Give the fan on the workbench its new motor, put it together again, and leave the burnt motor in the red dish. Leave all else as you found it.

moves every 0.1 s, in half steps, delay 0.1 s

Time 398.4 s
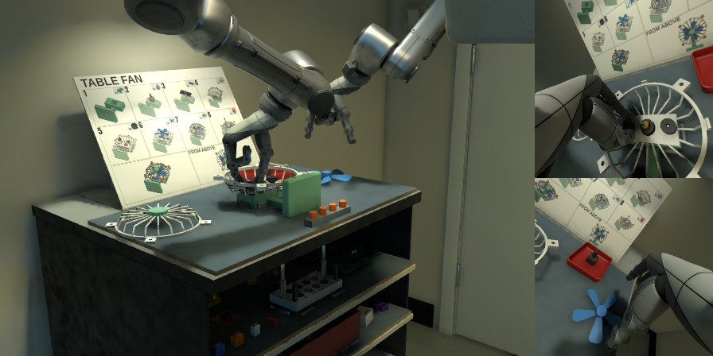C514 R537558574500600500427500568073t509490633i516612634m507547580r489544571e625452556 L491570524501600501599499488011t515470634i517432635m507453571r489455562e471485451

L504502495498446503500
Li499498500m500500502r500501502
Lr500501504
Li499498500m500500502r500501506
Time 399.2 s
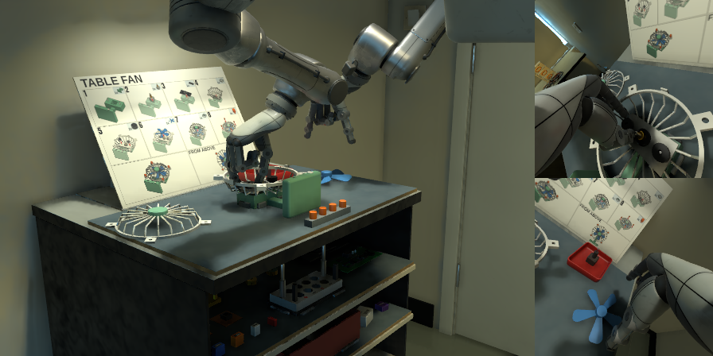C514 R537558574500600500427500568073t509490633i516612634m507547580r489544571e625452556 L491571524500600500594500533013t515470634i517429635m507453574r490456570e481490456

hold
L500498497501502498500i500504500
Lt499502500i500504500
Li500502500
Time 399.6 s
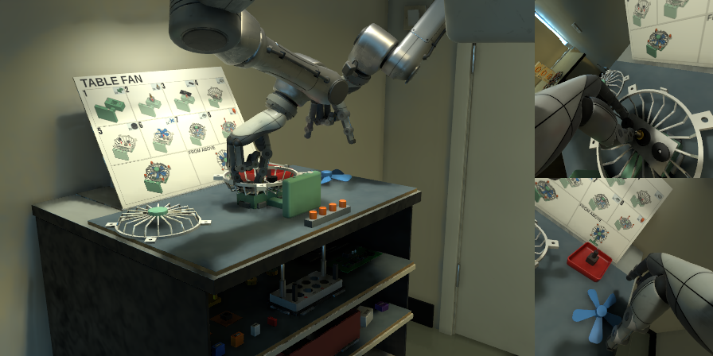C514 R537558574500600500427500568073t509490633i516612634m507547580r489544571e625452556 L492571524500600500595500532009t516468634i517432635m507453580r490457571e481490456

L500498497500512500500t501494499i501506498m500500499r500500499
L500498497500554500500t501486497i502512496m500500496r500500497e467476487
L500498497500596500500t501490498i502509497
L500496497500616500500t500491498i501509497m500500497r500500497e428450459
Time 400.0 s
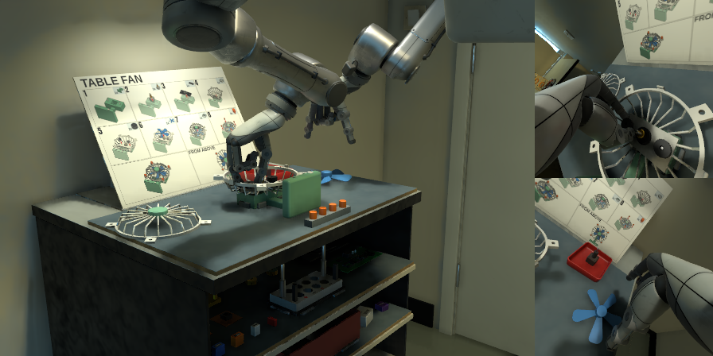C514 R537558574500600500427500568073t509490633i516612634m507547580r489544571e625452556 L491571524500600500599500516007t516467634i517435635m507453579r490456570e477488455

L500498497501620498500t501489497i502510497m500500497r500500497
L500498497501620498500t501487496i502512496m500500497r500500497e432448450
L500498497501620498500t501485495i502513495m500500497r500500497
L500498497501620498500t501483494i502515494m500500497r500499497e448452452
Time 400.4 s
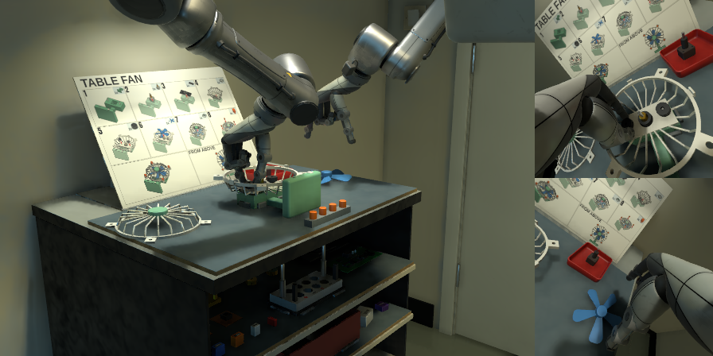C514 R536558574500600500427500568073t509490633i516612634m507547580r489544571e625452556 L492571524499600500576500435007t516467634i517435635m507452574r490456566e462478446

L500496497501608496500t501483495m500500497r500499497
L498496496501568496500t501483495m500500497r500499497
Lt501484495m500500497
Lt501484495m500499497r499499498
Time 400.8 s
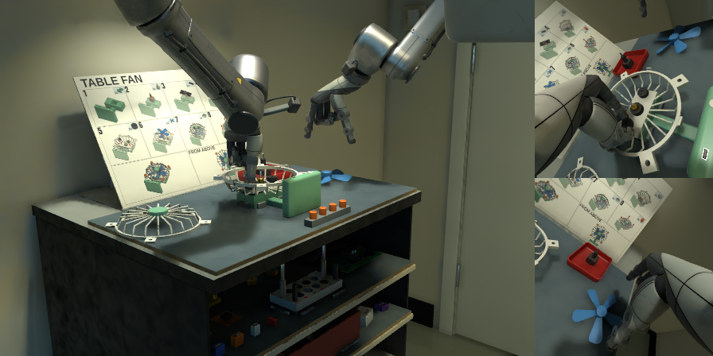C514 R536558574500600500427500568073t509490633i516612634m507547580r489544571e625452556 L492571524500600499514499401006t516466634i517435635m507452571r490455562e454469438

Lt501485495r499498499
Lt501485496
Lt500493498i501507498r501500500
Lt500500499i500499500m500501501r501501501
L498498499500468500500t500501500e508508509
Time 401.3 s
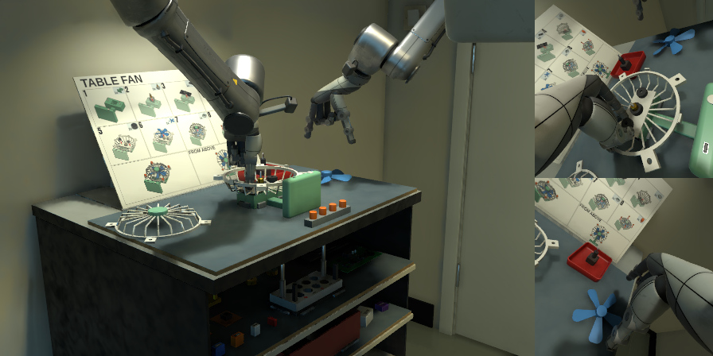C514 R537558574500600500427500568073t509490633i516612634m507547580r489544571e625452556 L492571524501600500513500401007t516466634i517435635m507451568r489453560e454470438

L498498499500420500500r500501500
L500496497502390501500i500499500e543542543
L502494497500382503500t500500499i500498500
L504492498499380502500e568548560
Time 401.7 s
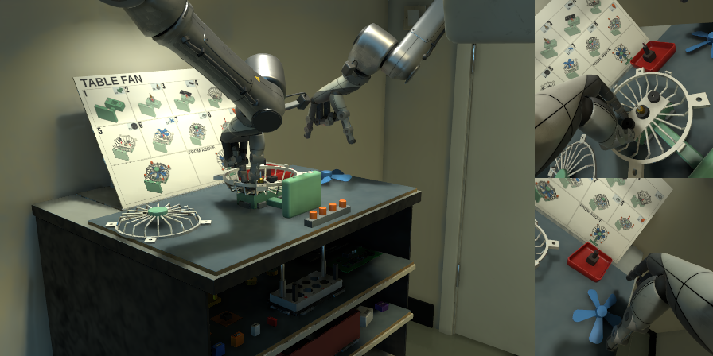C514 R536558574500600500427500568073t509490633i516612634m507547580r489544571e625452556 L491571524502600501558500418011t515470634i517433635m507452569r489455561e458475441

L502496497498380503500e576552559
L502500497498380503500t500499500
L504504495498380503500e591554552
L505504494498410503500
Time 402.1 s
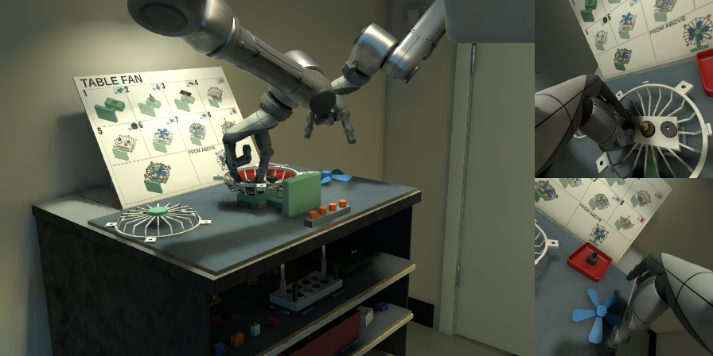C514 R537558574500600500427500568073t509490633i516612634m507547580r489544571e625452556 L491570524501600501598499481012t515470633i517432635m507452569r489455561e472486452

L504500495498458503500
L501500496499488502500
hold
L501498496
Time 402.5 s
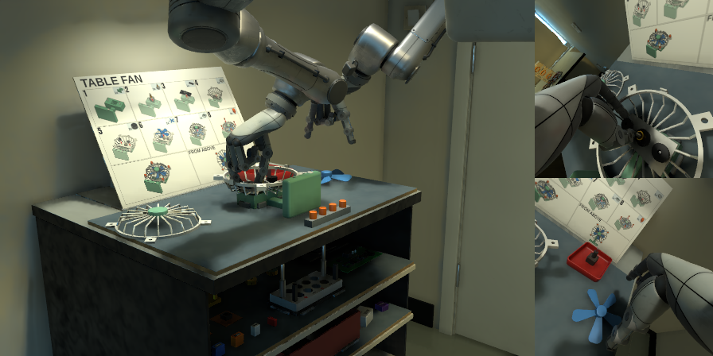C514 R537558574500600500427500568073t509490633i516612634m507547580r489544571e625452556 L491571524500600500594500533011t515469633i517432635m507452569r489455561e480490456

Lt500501501i499499501m499501511r500502511
Lt500497501i499502501
L500498497500502500500i500503501
Lt501495500i501506500m500499503
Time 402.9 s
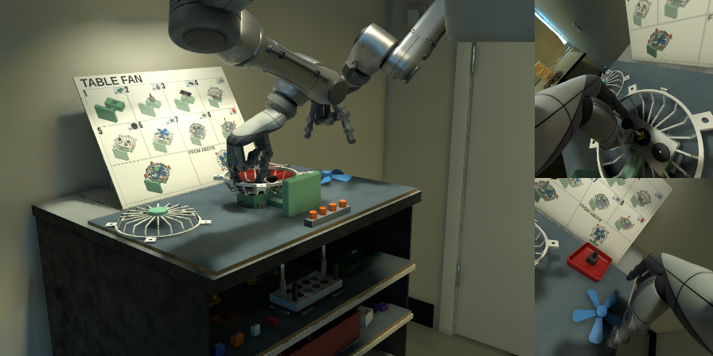C514 R537558574500600500427500568073t509490633i516612634m507547580r489544571e625452556 L492571524500600500594500533011t515469634i516431636m507454577r490457569e481490456

Lt500498499i500503499
Lt501492498i501509497m500500499r500499499
L500498497500506500500t501485496i502515495m500500496r500500497
L500498497500546500500t502480494i503519493r500500497
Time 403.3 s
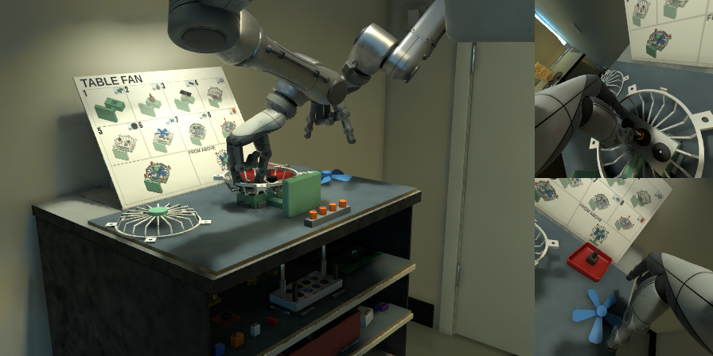C514 R537558574500600500427500568073t509490633i516612634m507547580r489544571e625452556 L492571524500600500595500532008t516467634i517434636m507453579r489456571e480490456

L498498499500590500500t502481494m500500497r500500497e442462473
L498496499500614500500t502480494m500500497r500500497
L498496499501620498500t502480494m500500497r500500497e427446457
L500498497501620498500t502481494m500500497r500500497
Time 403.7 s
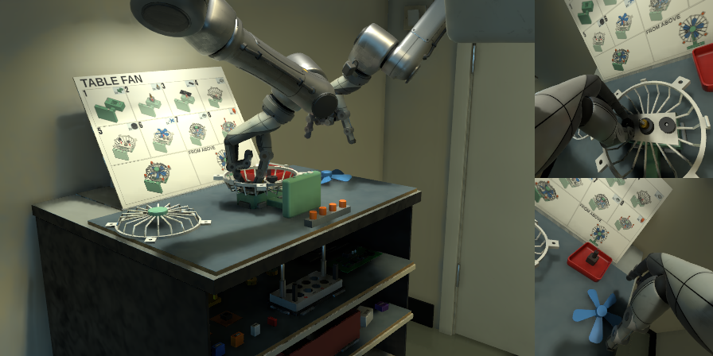C514 R537558574500600500427500568073t509490633i516612634m507547580r489544571e625452556 L492571524499600500595501468006t516466634i517435635m507453575r489457567e470484451

L500498497501620498500t502480494m500500497r500499497e434450444
L500498497501620498500t502480494m500500497r500499497
L500498497500616497500t502480494i503517494m500500497r500499497e458454460
L498496496500576497500t502481494m500500497
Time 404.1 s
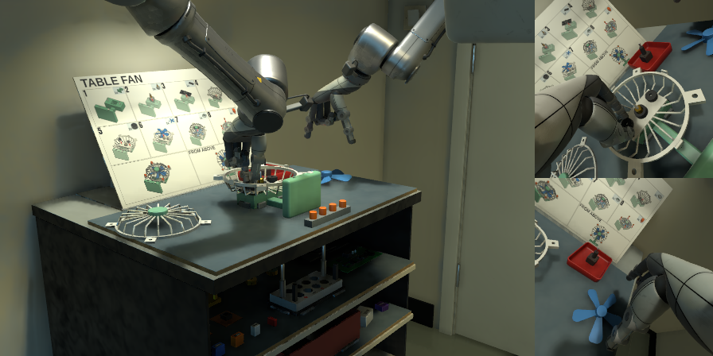C514 R537558574500600500427500568073t509490633i516612634m507547580r489544571e625452556 L492571524499600500535500407006t516466634i517435635m507452571r489456563e457473441

L498496496502530497500t502481494m500499497r500499498
Lt502481493i503519493
Lt502481493r499498499
Lt502481493
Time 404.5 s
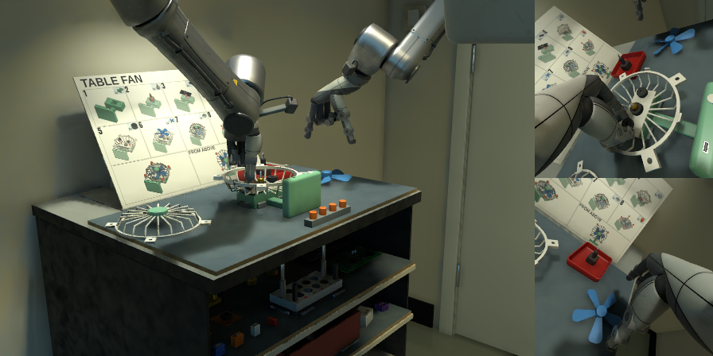C514 R537558574500600500427500568073t509490633i516612634m507547580r489544571e625452556 L492571524500600500513500401006t516466634i517435636m507451568r489455560e454470438

Lt501489497i502510497r500499500
Lt500499500i500501500r501501500
L498498499500478500500t500501500i500499500
L498498499500432500500e523522526
L500498497500394500500t500500499i500499500
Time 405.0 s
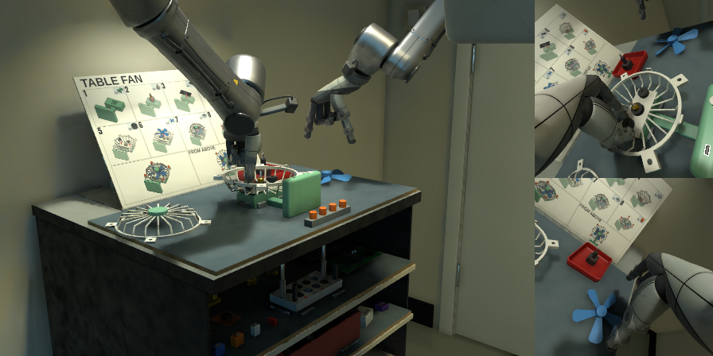C514 R537558574500600500427500568073t509490633i516612634m507547580r489544571e625452556 L492571524500600501515501401008t516467634i517434636m507451568r489454560e454471438

L502494497500380500500i500499500e554546552
L504494498499380502500t500502500i499495500
L504496498498380503500i499495500m500501505r500502505e575550560
L504500495498380503500t500502500m500501504r500501507
